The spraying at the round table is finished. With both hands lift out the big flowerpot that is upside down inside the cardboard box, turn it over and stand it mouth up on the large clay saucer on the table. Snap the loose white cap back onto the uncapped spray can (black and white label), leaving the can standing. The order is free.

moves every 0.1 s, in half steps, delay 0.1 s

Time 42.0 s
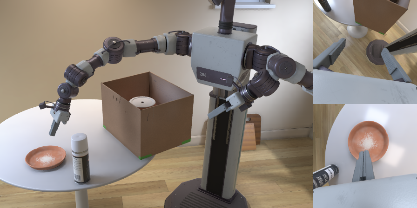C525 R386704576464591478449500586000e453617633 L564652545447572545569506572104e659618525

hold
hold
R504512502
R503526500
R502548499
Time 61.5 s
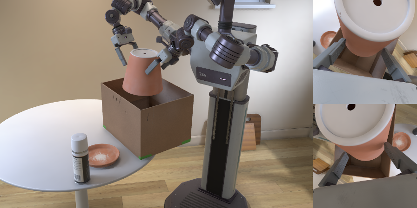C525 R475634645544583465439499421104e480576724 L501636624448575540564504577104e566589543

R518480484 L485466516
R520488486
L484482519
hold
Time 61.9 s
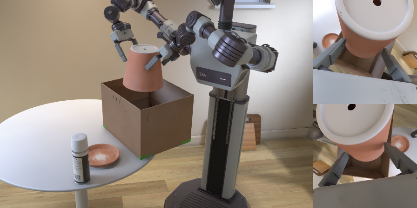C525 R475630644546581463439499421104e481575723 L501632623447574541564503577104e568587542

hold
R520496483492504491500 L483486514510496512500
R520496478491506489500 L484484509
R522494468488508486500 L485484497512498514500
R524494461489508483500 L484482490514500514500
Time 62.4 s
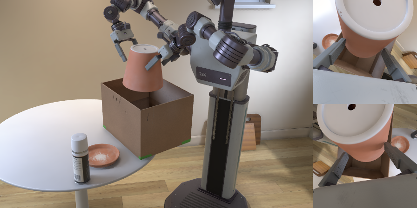C525 R475630643547580462438499421104e480576724 L501632622446573542565503576104e569588540

R525492450486510480500 L485482479517502517500
R526492441485512479500 L485480470520502520500
R528492431482512476500 L486480462522504520500
R529492426481514474500 L485478458522504520500
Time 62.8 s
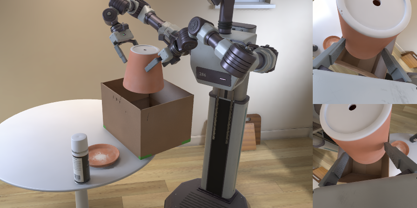C525 R477629637552574456435501424104e476583723 L501631615445568549568502573104e576596533

R528490421478514474500 L485478455522504520500
R529488420478514474500 L487478456522504520500
R528486419479514476500 L487480456523504517500
R528486419479514476500 L486480459523504517500
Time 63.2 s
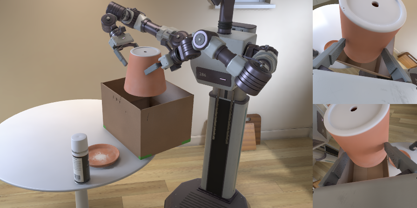C525 R479628625558561446430504429104e469598722 L502630602444558560573499568104e588608525

R528486421479512476500 L487482464524502516500
R526488428481512474500 L487480472526500515500
R525488434484510475500 L486480480526498512500
R523488441487510472500 L486480486529496509500
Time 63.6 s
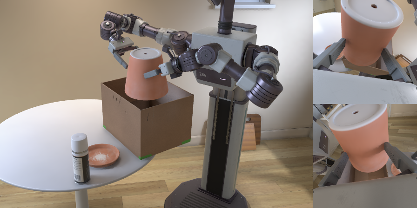C525 R481626613563546437426508433104e466604720 L502628589444545570576495565104e598617521

R521488448490508469500 L485482495531494505500
R520488452491508468500 L483480501534492503500
R519488458494508468500 L484478506534490503500
R519488460497508469500 L485480507534488503500
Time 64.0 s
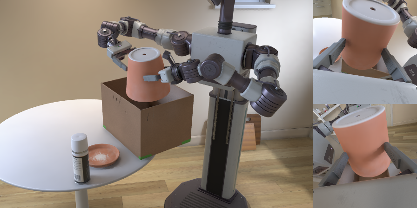C525 R481625606568529433427520435104e464607717 L501626583443531576576483563104e602626521

R517486462497508469500 L487484509534486500500
R517484462496508467500 L485482507534484500500
R517486462498510467500 L484482506533484498500
R518486466501510467500 L484482509531484497500
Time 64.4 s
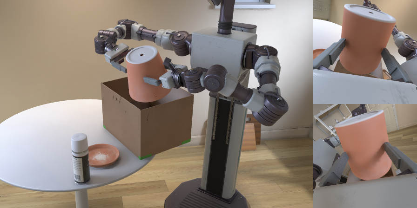C525 R480623602572514432432535436104e462610715 L501624579440515578572467562104e605635522

R520488468505510469500 L483482511530484493500
R521488472508510469500 L486486514529484491500
R520490475511508472500 L486488517527486488500
R522490476514506473500 L486490520525488484500
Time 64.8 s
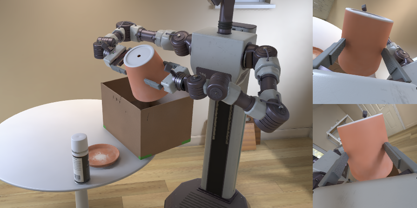C525 R479622599571503430439551440104e460613713 L501623577435504576565451558104e608643523

R522492479518506474500 L484488521526488481500
R523492481519504473500 L485490523526488481500
R523492481520504475500 L485492523526488481500
R524492482519504476500 L485492523524490479500
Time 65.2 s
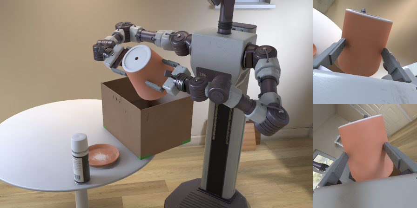C525 R478622599571499430450569448104e460614712 L501622577433501574555433550104e609647524

R524492482520504475500 L484492521524490479500
R524492482522504476500 L484492521523490478500
R523492481522502476500 L485492523523490478500
R521492482522502476500 L485494523523490478500
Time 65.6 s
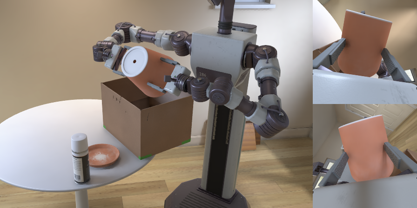C525 R478621598571498429462583459104e460614712 L501622576430499572542418539104e610649525

R521490482522504476500 L485494523523490478500
R524490482523504478500 L484492521523492478500
R525490484523502478500 L485494523523492478500
R525492484523500478500 L484494521523492478500
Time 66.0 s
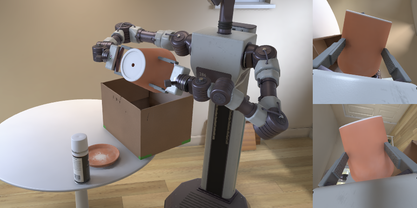C525 R477621598570497429477594474104e460614712 L501622577428497569527407525104e610652526

R524492482522500479500 L484494521523492478500
R524490482522500479500 L484494521522492476500
R524490482523502478500 L485494523522492476500
R524490482524502479500 L485494523523492478500
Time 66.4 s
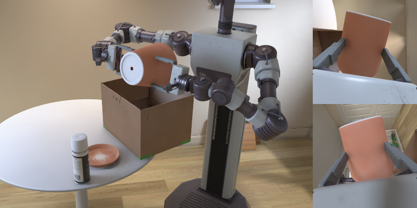C525 R476621597570498429492599489104e459614712 L501621576425497566513401510104e610654527

R525490484524500479500 L487494522523494478500
R524490482524500479500 L487494522523494478500
R524490482524500479500 L484494521522494476500
R524490482524500479500 L484496521522496476500
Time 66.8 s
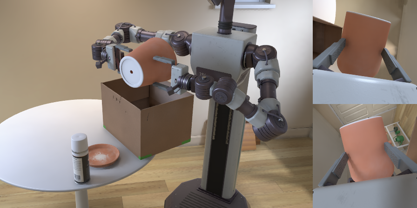C525 R476621597569500428507600506104e459614712 L501621576422497562498400493104e610655528

R524490482524498479500 L485494523523496478500
R524490482524498479500 L487496522523496478500
R524490482524498482500 L487494522523496478500
R524490482526498481500 L487494522523496478500
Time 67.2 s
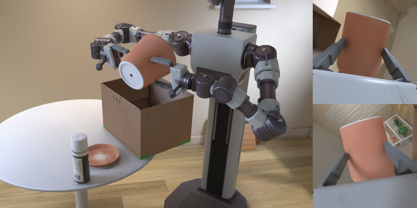C525 R475621596569503428521595524104e459614711 L500621576419499559484404475104e610656528

R523490483526498481500 L485494523523498478500
R523492483526498481500 L485494523523498478500
R523492483524498482500 L485494523523498478500
R524492482524498482500 L487494522523498478500
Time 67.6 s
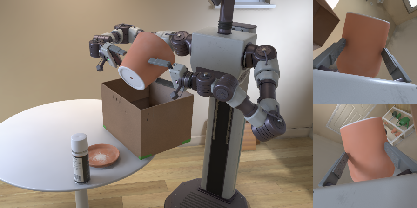C525 R474620595570506429533585541104e458615709 L499621575417500556471414458104e609656528

R524492482524498482500 L486494520523498478500
R524492482524498482500 L486494520524500479500
R523492481524498482500 L486494520524500479500
R523492481525498484500 L486494520524500479500
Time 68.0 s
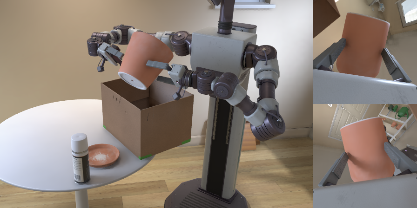C525 R473620595572510431543571555104e457616707 L499621575416503554461427443104e608655528

R523492481525498484500 L486492520524498479500
R524494482527496482500 L487492522524498479500
R523494481525496484500e483508459 L487492522524500479500
R523494481525498484500 L486492520524500482500
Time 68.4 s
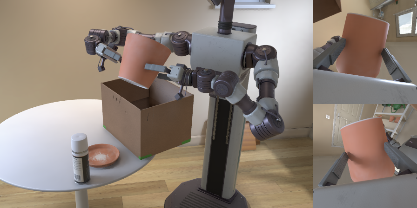C525 R472620594574514434551553568104e455618702 L498621574415506552454445431104e607654528

R521496482527498485500 L483494520524500482500
R519498482527498485500 L480496520526500481500
R516502481528498487500 L476498518523502481500
R510506481527500488500 L472500516523502481500
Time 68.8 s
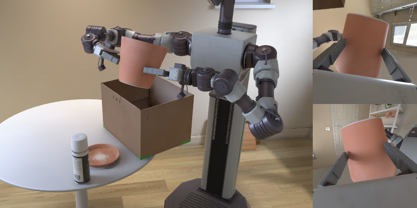C525 R471620593576519437555533577104e452618697 L497621574415508552449464422104e606653528

R510508484526500491500 L470502517521504482500
R510510484525500492500 L470502517518504484500
R513508484522500495500 L472502519515504487500
R514506486516498497500 L474500519512502490500
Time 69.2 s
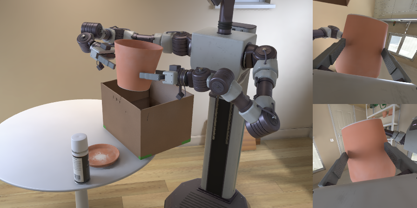C525 R467622592576525440559514580104e450616691 L494624573416512553445484418104e603651528

R517502486512498498500 L477496519509502495500
R520500486 L480494520506502498500
R524498485502496499500
R525496486500496500500 L485490523
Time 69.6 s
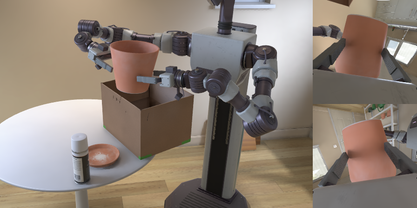C525 R465624592576529442560505580104e449614687 L492626572418514555444493418104e601651528

hold
hold
hold
R524498488 L483490523
R520502486501498502500 L478494521501502502500
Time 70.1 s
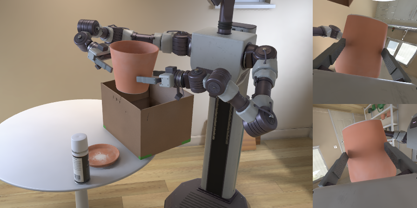C525 R465624592576530442560504580104e449614686 L492626572418515555444493417104e600651528

R514506486504498505500 L472500519500504500500
R505512485505498509500 L464504520499504498500
R498518486506500510500e496478474 L456510519497504497500
R493522485509500513500e495470470 L450516519496504495500
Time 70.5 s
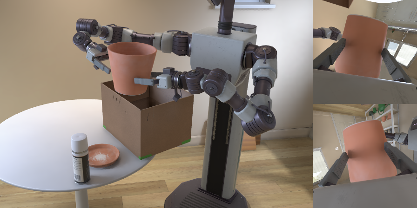C525 R462626592574534442561504579104e449612684 L489628572419517556443494418104e598650528

R487524485511500517500e495464463 L445520518495506494500
R484528485514500517500e495462460 L440524519495504494500
R481528484514502517500e499462456 L437524519495506494500
R481528484514502517500e499466456 L437524519495506494500
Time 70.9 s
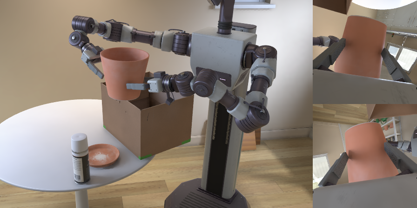C525 R455632592568547443563503578104e448604680 L481634571421524557441495420104e592646529

R481528484513500515500e501464455 L436524520495506494500
R483528483513500515500e502464453 L437524522495504494500
R483528483513500515500e504468452 L437522522495504494500
R483526483510500515500e504472452 L437522522493504495500
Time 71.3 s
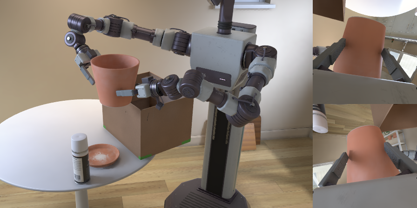C525 R446640592559561448566501575104e449596673 L472641570425532558438496422104e583641531

R484528482509500513500e504480455 L440526522495504497500
R490530482508498509500e501494455 L444530524497504497500
R496536483505498506500 L451532526497502497500
R500542482501496504500 L455536528496502498500
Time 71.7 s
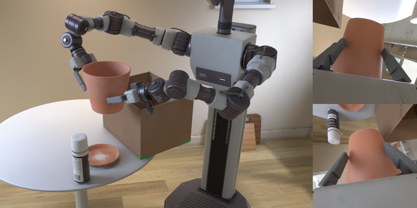C525 R437647592550573453568501573104e450591667 L463649568429539559435497424104e574635534

R506548482498494501500 L462542530497500500500
R511552482496494498500 L466546531498500501500
R517556483 L470550533500498503500
R519558482493492495500 L472550532500498503500
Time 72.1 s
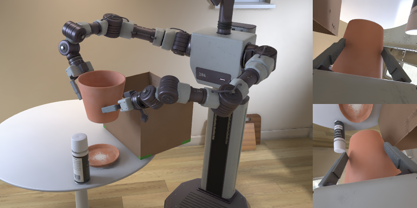C525 R432659592546578457568500573104e449595663 L458661568431545557435497424104e569634538

R519558482 L472552532500498503500
R519556482 L472550532500498503500
R520556480 L472552532500498503500
R521556482492492494500 L470550533500498503500
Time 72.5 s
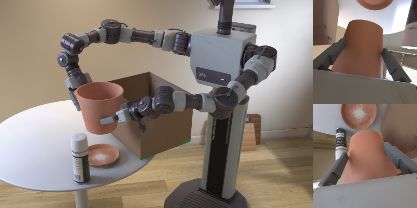C525 R430673592546578458568501574104e448602661 L456674569432549555436497423104e567639541

R520556480 L470550533500498503500
R522556479492492494500 L469546532501498504500
R523554481 L472544532503498503500
R526546481 L472536532503498503500
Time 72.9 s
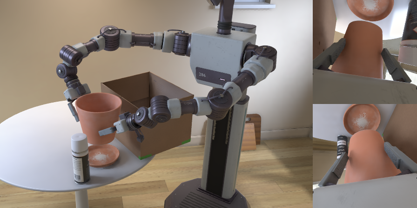C525 R427686592546578458567501574104e447609657 L454688569433553553437497423104e563642546

R527538480492492494500 L473526533
R527528480 L475516532502498506500
R530516480 L476504531
R533506480 L478494532
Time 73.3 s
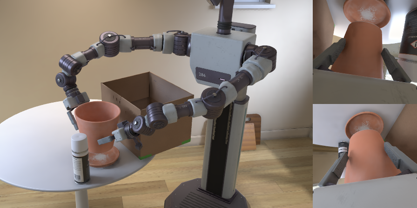C525 R425696592546578458567501575104e448615653 L452698569434555551437497422104e559643551

R534498479 L480486532
hold
hold
hold
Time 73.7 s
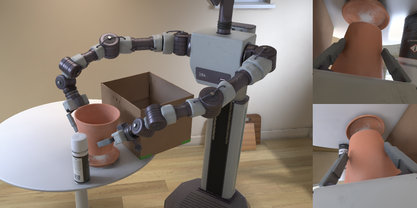C525 R425698592546578458567501575104e448616652 L452700569434556551437497422104e558643552

R536496480 L480482532
R537502482 L482486534
R540514482 L484494534
R540522482494492492500 L486500536
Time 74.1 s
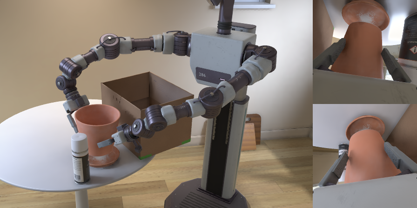C525 R425700593546578458567501575104e448617652 L452702569434556551437496422104e557644553

R540526482 L486506536
R540526482 L484506534
R540522482 L484504534
R540516482 L482500534
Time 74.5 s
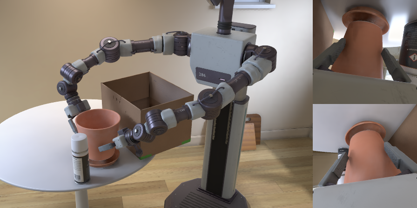C525 R426706593546579459567501575104e448621652 L453707570434556551437497422104e557646554

R536510480 L482496531
R536506480 L483494530
R531502484 L488492526505498506500
R525498486493492495500 L493490522
